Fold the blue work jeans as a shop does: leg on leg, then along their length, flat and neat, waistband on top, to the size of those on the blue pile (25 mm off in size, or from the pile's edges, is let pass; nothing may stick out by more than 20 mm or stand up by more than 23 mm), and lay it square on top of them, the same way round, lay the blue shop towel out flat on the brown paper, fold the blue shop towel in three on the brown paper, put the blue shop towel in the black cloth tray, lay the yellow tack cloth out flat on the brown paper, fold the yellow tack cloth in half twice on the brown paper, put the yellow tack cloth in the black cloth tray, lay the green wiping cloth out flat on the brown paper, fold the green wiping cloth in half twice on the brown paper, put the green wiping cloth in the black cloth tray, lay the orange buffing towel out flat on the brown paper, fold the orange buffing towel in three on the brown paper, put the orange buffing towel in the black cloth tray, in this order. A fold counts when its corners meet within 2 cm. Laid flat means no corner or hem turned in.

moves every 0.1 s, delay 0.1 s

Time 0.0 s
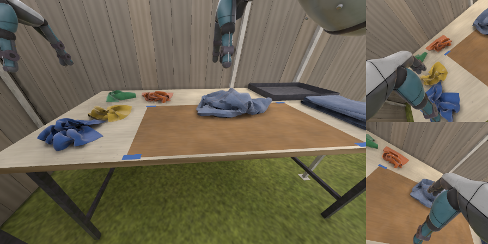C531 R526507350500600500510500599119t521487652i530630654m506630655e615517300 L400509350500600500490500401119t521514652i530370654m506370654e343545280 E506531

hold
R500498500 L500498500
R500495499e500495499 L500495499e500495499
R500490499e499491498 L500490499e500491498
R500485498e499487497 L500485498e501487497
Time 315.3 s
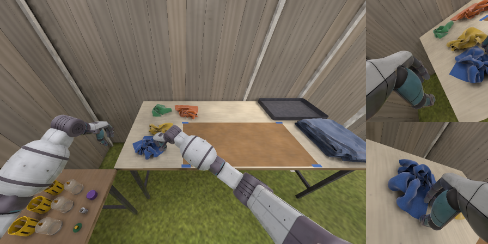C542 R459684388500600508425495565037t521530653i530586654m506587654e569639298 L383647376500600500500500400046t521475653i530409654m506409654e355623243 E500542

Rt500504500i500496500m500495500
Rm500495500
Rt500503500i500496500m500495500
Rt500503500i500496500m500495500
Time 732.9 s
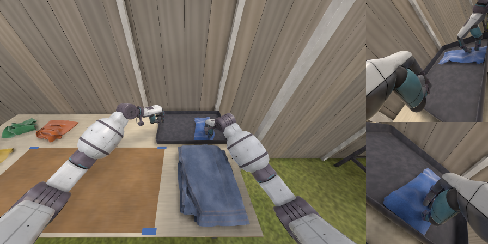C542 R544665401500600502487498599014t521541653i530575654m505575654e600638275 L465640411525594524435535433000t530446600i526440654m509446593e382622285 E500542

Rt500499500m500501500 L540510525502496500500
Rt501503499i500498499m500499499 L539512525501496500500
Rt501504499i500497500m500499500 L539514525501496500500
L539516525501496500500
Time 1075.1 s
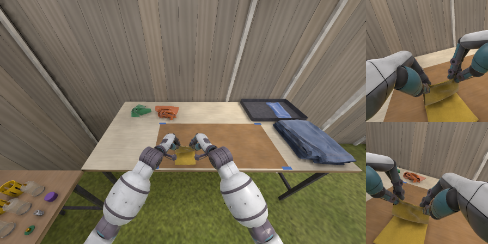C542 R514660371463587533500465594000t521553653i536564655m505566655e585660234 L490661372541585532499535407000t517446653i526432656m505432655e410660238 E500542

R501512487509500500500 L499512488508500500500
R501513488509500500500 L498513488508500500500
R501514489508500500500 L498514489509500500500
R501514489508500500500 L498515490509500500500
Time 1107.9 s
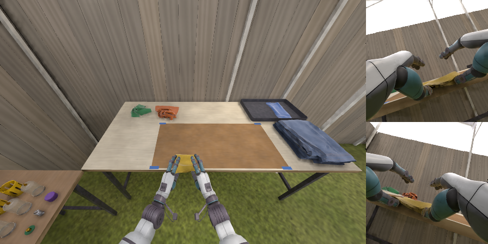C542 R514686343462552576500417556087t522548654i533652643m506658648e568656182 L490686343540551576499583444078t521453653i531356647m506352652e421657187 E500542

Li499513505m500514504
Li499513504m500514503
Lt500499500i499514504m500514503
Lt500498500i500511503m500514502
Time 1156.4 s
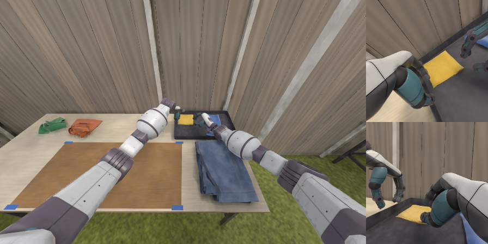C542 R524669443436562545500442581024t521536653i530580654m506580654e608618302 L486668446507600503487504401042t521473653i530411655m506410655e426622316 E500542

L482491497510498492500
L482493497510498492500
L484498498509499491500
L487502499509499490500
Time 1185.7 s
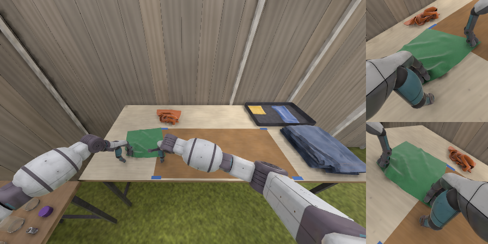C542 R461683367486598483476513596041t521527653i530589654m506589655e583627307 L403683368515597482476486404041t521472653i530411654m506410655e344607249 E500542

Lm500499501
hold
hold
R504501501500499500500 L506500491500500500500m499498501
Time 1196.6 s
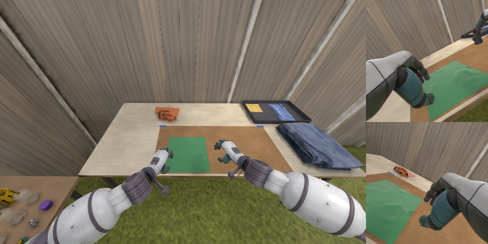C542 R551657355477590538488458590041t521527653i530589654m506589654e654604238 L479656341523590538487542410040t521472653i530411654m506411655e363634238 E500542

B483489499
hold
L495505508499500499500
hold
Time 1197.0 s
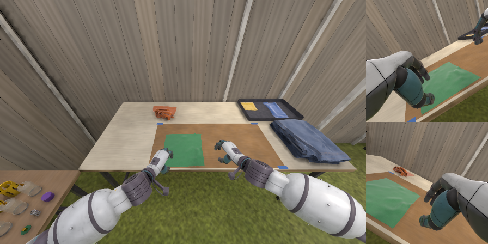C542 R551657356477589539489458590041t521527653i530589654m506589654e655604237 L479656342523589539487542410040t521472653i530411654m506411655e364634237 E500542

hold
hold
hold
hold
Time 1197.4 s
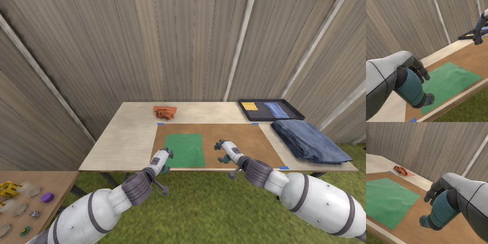C542 R551657356477589539488458590041t521527653i530589654m506589654e654604238 L479656342523589538487542410040t521472653i530411654m506411655e364634237 E500542

hold
hold
Lt500499500i500497500m500497500
Lt498490501i500486501m500490500
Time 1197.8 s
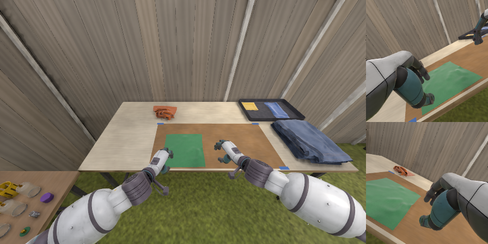C542 R551657355477589539488458590041t521527653i530589654m506589654e655604236 L479656341523589538487542410040t521472653i530411654m506411655e364634236 E500542

Li499486501m500486503
Lt499489500i500486500m501486502
Lt501487499i501486499m501486501
Lt502489499i501486499m500486501
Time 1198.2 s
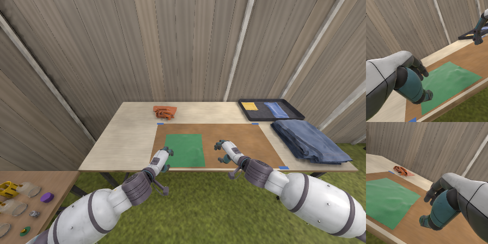C542 R551657356477589539488458590041t521527653i530589654m506589654e655604237 L479656342523589538487542410045t520462654i530395655m506396657e364634236 E500542

Li501486498m500486500
Li501486498m500486500
Li501486497m500486499
Li501487497m500486498
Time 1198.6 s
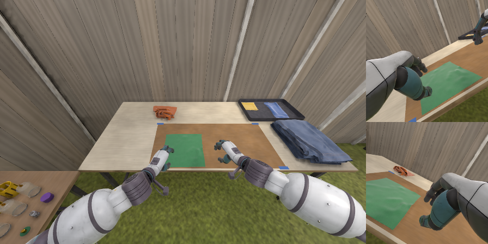C542 R551657356477589539488458590041t521527653i530589654m506589654e655604237 L479656342523589538487542410054t522452653i531377653m506379657e364634237 E500542

Lt500499500i501487496m500486498
Li501487495m500486497
Li501489496m500486496
Li500492497m500486496
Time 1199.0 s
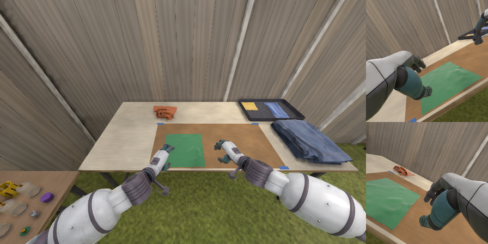C542 R551657356477589539488458590041t521527653i530589654m506589654e655604237 L479656342523589538487542410070t522451653i532361648m506361655e364634236 E500542

Li500495498m500486495
Lt500499499i500495498m500490496
Li500495498m500492497
Li500496498
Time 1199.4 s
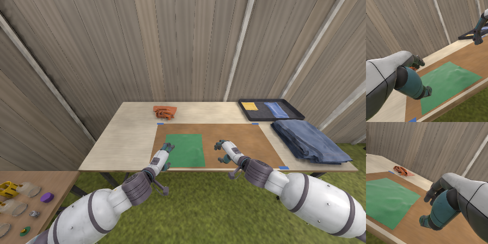C542 R551657356477589539488458590041t521527653i530589654m506589654e655604237 L479656342523589538487542410082t522451652i532352645m506345649e364634236 E500542

Li500496498
hold
Li501495497
Rt499511501i499513501m500510501 Lt500502501
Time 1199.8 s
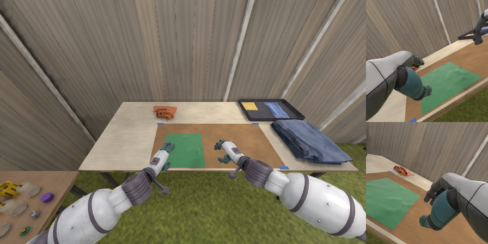C542 R551657356477589539488458590041t521527653i530589654m506589654e655604237 L479656342523589538487542410084t521450652i533349643m506341648e364634236 E500542

Rt498510501i499514501m500514503 Li500498499
Rt499511501i500514501m501514503
Rt501514499i501514500m501514502 Li500501500
Ri501514499m500514501
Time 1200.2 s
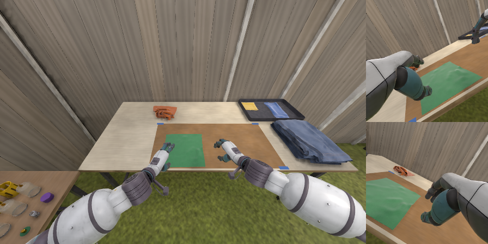C542 R551657356477589539488458590045t520538654i530603656m506603657e655604237 L479656342523589538487542410088t521452653i533347642m506341648e364634236 E500542

Rt501508499i501514499m500514500
Ri501514498m500514500
Ri501514497m500514499 Li500501501
Ri501514496m500514498
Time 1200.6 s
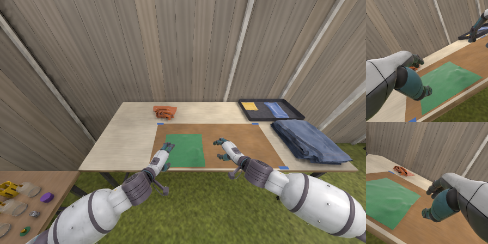C542 R551657356477589539488458590053t521548653i531622654m506621658e655604237 L479656342523589538487542410087t521452653i533348642m506341648e364634236 E500542

Ri501513496m500514498 Li500500501
Ri501513496m500514497
Rt500501499i501513495m500514496 Li500499499
Ri501511495m500514495
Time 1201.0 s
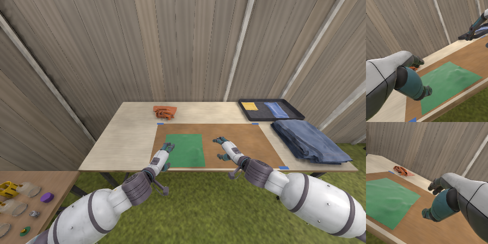C542 R551657356477589539488458590071t521548653i532639649m506639655e655604237 L479656342523589538487542410087t521452653i533349643m506341648e364634236 E500542

Ri500509495m500514495 Li500496498
Rt501501500i500506497m500511496
R500500501m500508497
Ri500502499 Li500499500
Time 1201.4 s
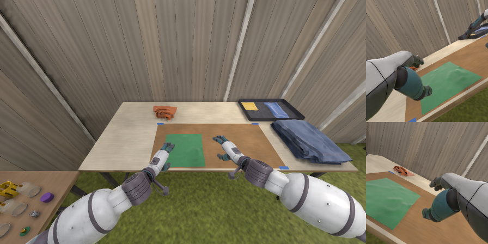C542 R551657356477589539488458590083t522549652i532650644m506655649e655604237 L479656342523589538487542410088t521452653i533347642m506341648e364634236 E500542

Ri500502499 Li500501501
hold
Rt499499500
Rt499498501
L501500501e509509490
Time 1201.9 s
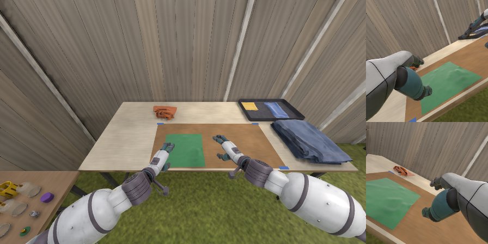C542 R551657356477589539488458590085t522550653i533653642m506658648e655604237 L479656342523589538487542410088t521452653i533347642m506341648e364634236 E500542

Le519518479
Le523521474
R501500499 Le525521473
Le528521473
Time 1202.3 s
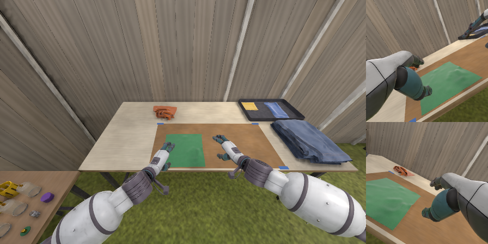C542 R551657356477589539488458590087t521548654i533653642m506658648e655604237 L479656342524589538487542410087t521452653i533347642m506341648e371640230 E500542

Le530520474
L500500500e531519475
Le533518476
Le535517476
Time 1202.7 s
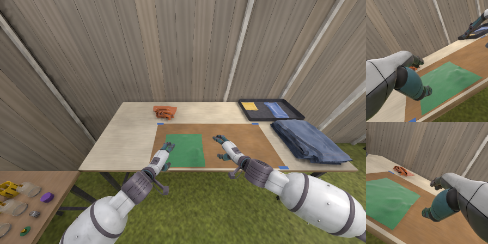C542 R551657356477589539488458590087t521548654i533652642m506658648e655604237 L479656342524589538487542410087t521452653i533347642m506341648e383648219 E500542

Le536516477
Le538514478
Le539513479
Le540512481
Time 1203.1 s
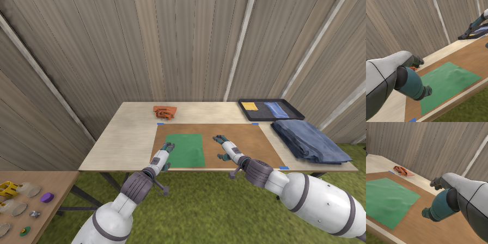C542 R551657356477589539488458590087t521548654i533652642m506658648e655604237 L479656342524589538486542410087t521452653i533347642m506341648e398655209 E500542

Le542511482
Le543509483
L500499500e539507486
hold
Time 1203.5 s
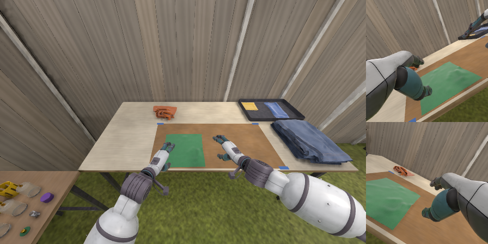C542 R551657356477589539488458590087t521548654i533652642m506658648e655604237 L479656342524589538487542410087t521452653i533347642m506341648e416660201 E500542

hold
L499499501
hold
hold
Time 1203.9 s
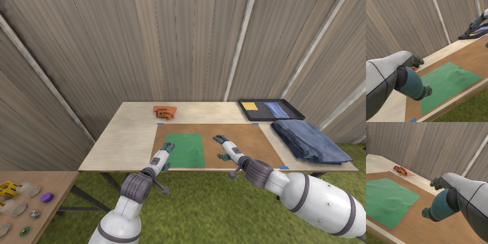C542 R551657356477589539488458590087t521548654i533652642m506658648e655604237 L479656342523589538487542410087t521452653i533347642m506341648e421660199 E500542

R500500500
Re495509493
Re490519486 Le504500499
Re487523483
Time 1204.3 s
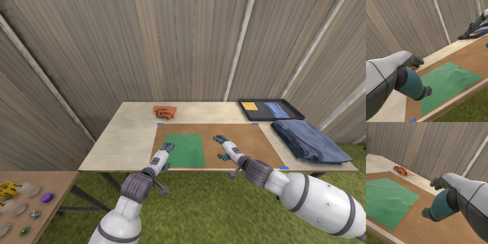C542 R551657356477589539488458590087t521548654i533652642m506658648e654606236 L479656342523589538487542410087t521452653i533347642m506341648e421660199 E500542

Re486524483
Re484524483
Re483525483
Re481525483
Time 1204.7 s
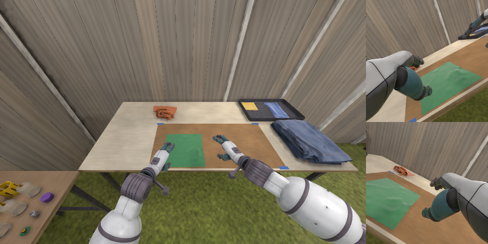C542 R551657356477589538488458590087t521548654i533652642m506658648e648616229 L479656342524589538487542410087t521452653i533347642m506341648e422660199 E500542

Re479526483
Re477526483
Re475526483
Re474526484
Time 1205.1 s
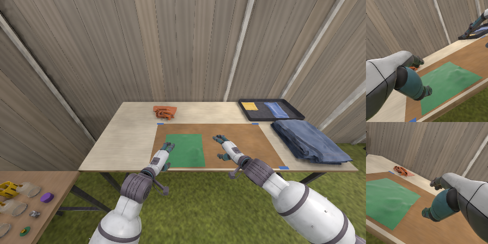C542 R551657356477589538488458590087t521548654i533652642m506658648e640626221 L479656342524589538487542410087t521452653i533347642m506341648e422660199 E500542

Re472526485
Re470526485
Re468524487
Re466524487
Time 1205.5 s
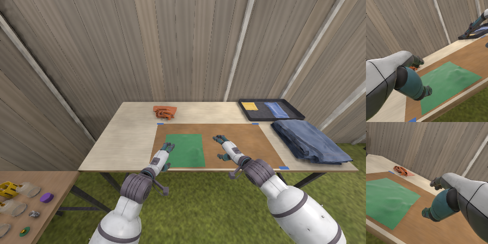C542 R551656356477589539488458590087t521548654i533652642m506658648e628637214 L479656341523589538487542410087t521452653i533347642m506341648e422660199 E500542

Re464524488
Re463523489
Re461522491
Re459521492
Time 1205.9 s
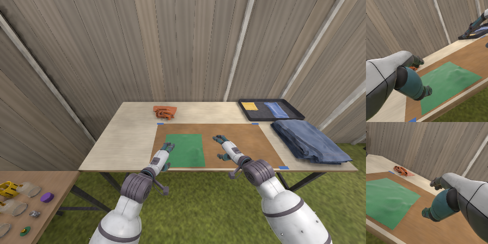C542 R551657356477589539488458590087t521548654i533652642m506658648e613647210 L479656342523589538487542410087t521452653i533347642m506341648e422660199 E500542

Re457520494
Re455519495
Re454518497
Re453516499
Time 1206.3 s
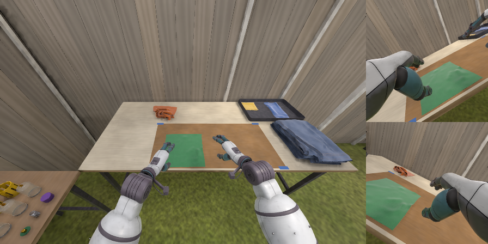C542 R551657356477589539488458590087t521548654i533652642m506658648e594656207 L479656342523589538487542410087t521452653i533347642m506341648e422660199 E500542

Re451514501
Re450512503
Re453510504
Re470506503
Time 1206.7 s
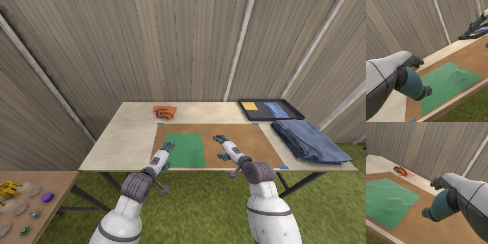C542 R551657356477589539488458590087t521548654i533652642m506658648e574662207 L479656342523589538487542410087t521452653i533347642m506341648e422660199 E500542

hold
hold
hold
hold
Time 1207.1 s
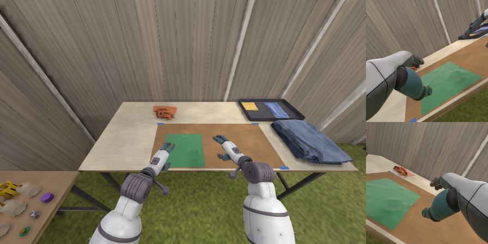C542 R551657356477589539488458590087t521548654i533652642m506658648e566663207 L479656342523589538487542410087t521452653i533347642m506341648e422660199 E500542

R495507489504501502500e511494475 L495508495504499498500
R490515477507502504500e523486452 L491516490507498496500
R488519469508502504500e527481444 L489519486508498496500
R487516469509502504500e525479448 L490516486509498496500
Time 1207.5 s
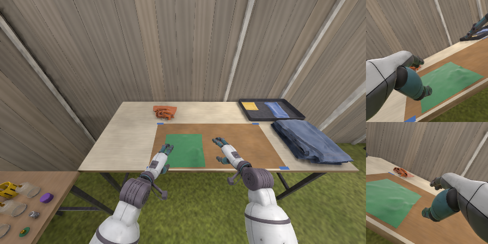C542 R549660351475587543491454588087t521548654i533652642m506658648e571661197 L477660339525587543489546412087t521452653i533347642m506341648e421658191 E500542

R486518470509502505500 L490519488509497495500
R486519472509501505500 L489520489508497495500
R486519472509501505500 L489519489508498496500
R486520473508501504500 L489520488509498496500
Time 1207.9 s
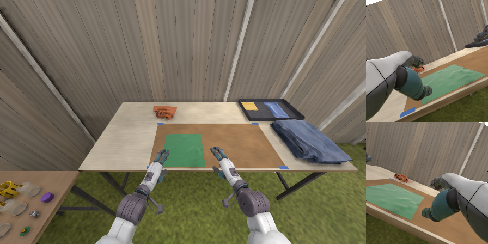C542 R543667339472578555496442581087t521548654i533652642m506658648e576653177 L473667335529579554496558419087t521452653i533347642m506341648e419652177 E500542

R486524480508500504500 L493524489509499497500
R485529488509499503500 L497528491509501498500
R485532492509498502500 L499531493508502498500
R484532493508498502500 L499532493508502498500
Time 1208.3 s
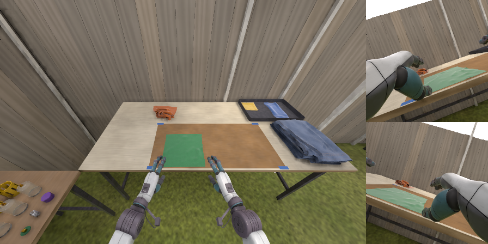C542 R537676331468569565500431573087t521548654i533652642m506658648e582646168 L470676331532569565499569427087t521452653i533347642m506341648e418648170 E500542

R484531492508497503500 L498531492508502498500
R485530493508497502500 L498530493508502498500
R488528503508498502500 L500527502508502498500
R489525516507498502500 L501525512507502499500
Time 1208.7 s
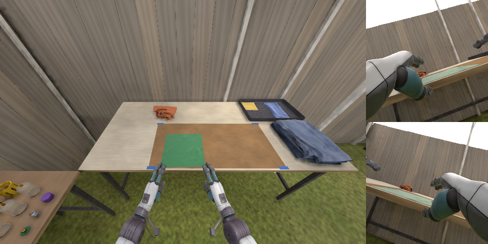C542 R530689328464559572500422563087t521548654i533652642m506658648e594645174 L469689328536559572500577437087t521452653i533347642m506341648e414647170 E500542

R492522525505498501500 L501522521505501499500
R495519528503499500500 L501520526503501499500
R497515530 L501516529
R498511529 L500511528
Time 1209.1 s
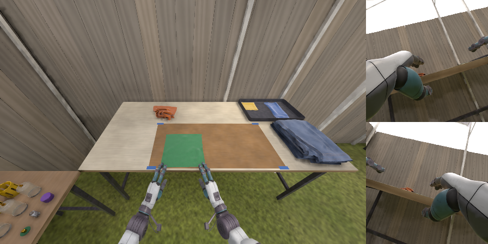C542 R526699337462551577501417556087t521548654i533652642m506658648e595651188 L470699336539551576500583444087t521452653i533347642m506342648e415653181 E500542

R499506519 L499506518
hold
hold
L501498499
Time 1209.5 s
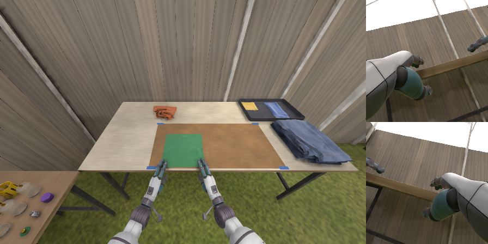C542 R526702345461551577500417556087t521548654i533652642m506658648e594654196 L470702344539552576500583444087t521452653i533347642m506341648e415656189 E500542

hold
hold
hold
R500500501 L500500501
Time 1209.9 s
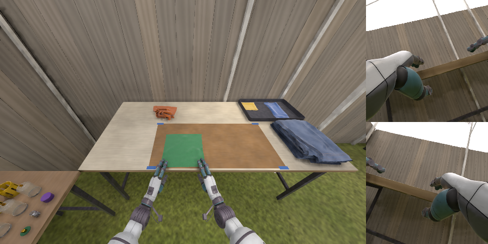C542 R526702345461551577500417556087t521548654i533652642m506658648e594654196 L470702344539552576500583444087t521452653i533347642m506341648e415656189 E500542

hold
L500500500
hold
hold
R501503500 L500503500
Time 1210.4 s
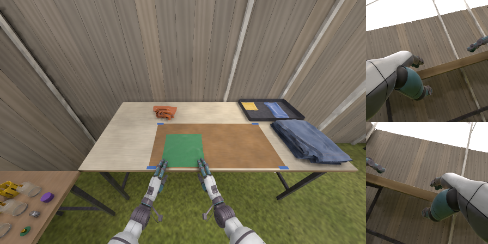C542 R526702346461551577500417556087t521548654i533652642m506658648e594654196 L470702344539552576500583444087t521452653i533347642m506341648e415656189 E500542

R501506499 L500506500
R500507499 L500508500
R500507500 L500508500
R500507500 L500508500
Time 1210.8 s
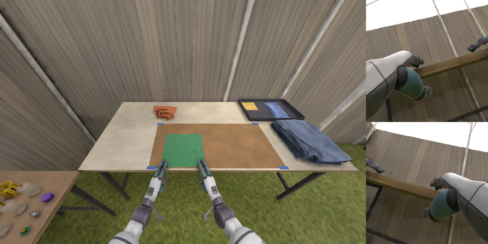C542 R526704345461551577500417556087t521548654i533652642m506658648e594654197 L470705344539552576500583444087t521452653i533347642m506341648e415656190 E500542

R500507500 L500507500
hold
R500502500
hold
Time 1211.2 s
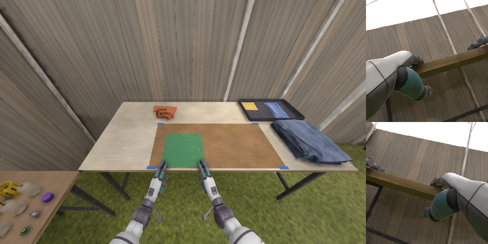C542 R526707346461551577500417556087t521548654i533652642m506658648e594655198 L470707344539552576500583444088t521452653i533347642m506341648e416657191 E500542

L500501500
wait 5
R500500496 L500500496
R500500491 L500500492
R500500489 L500500491
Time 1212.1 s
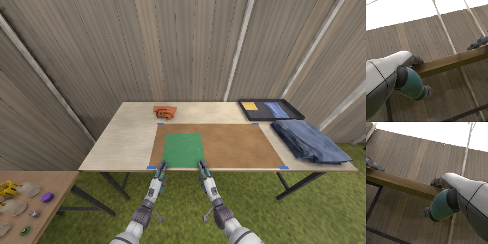C542 R526707344461551577500417556088t521548654i533652642m506659648e594654197 L470707343539552576500583444088t521452653i533347642m506340647e416657190 E500542

R500500490 L500500491
R500500491 L500500492
R500500491 L500501492
R500500491 L500501491
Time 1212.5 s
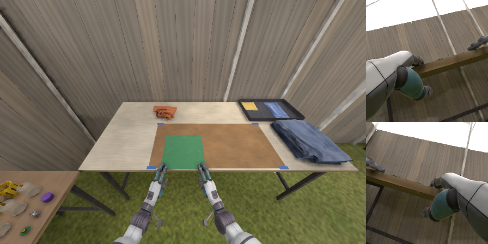C542 R526707340462552577500417556088t521548654i533652642m506659648e594653194 L470707339539552576500583444088t521452653i533347642m506340647e416656187 E500542

R500500490 L500500491
R500501490 L500500492
R500501490 L500501492
R500501491 L500501491
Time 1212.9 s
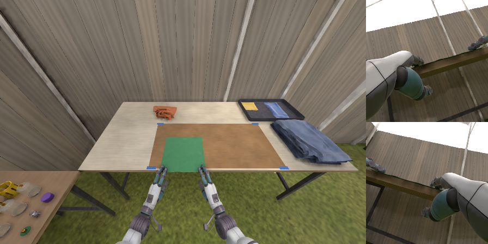C542 R526707336462551577500417556088t521548654i533652642m506659648e595652191 L470707336539552576500583444088t521452653i533347642m506340647e415654184 E500542

R500501492 L500500491
R499500495 L500500495
R499500498
hold
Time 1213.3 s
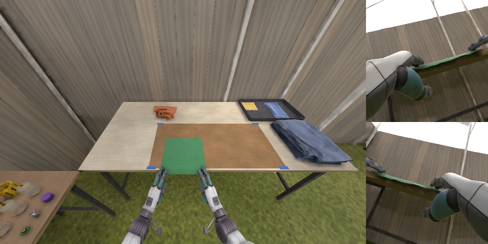C542 R526707333462551577500417556088t521548654i533652642m506659648e595651188 L470707333539552576500583444088t521452653i533347642m506340647e415653181 E500542

hold
hold
hold
R500495500 L500495500
R501489501 L500489500
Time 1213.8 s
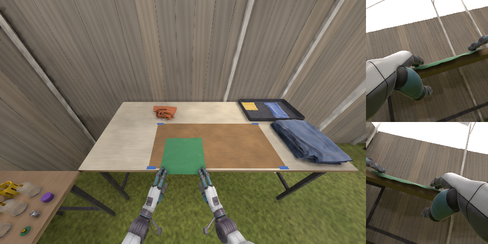C542 R526707333462551577500417556088t521548654i533652642m506659648e595651188 L470707333539552576500583444088t521452653i533347642m506340647e415653181 E500542

R502488503 L498487503
R504490505 L496490506
R506491508 L495491508
R506492509 L494491509
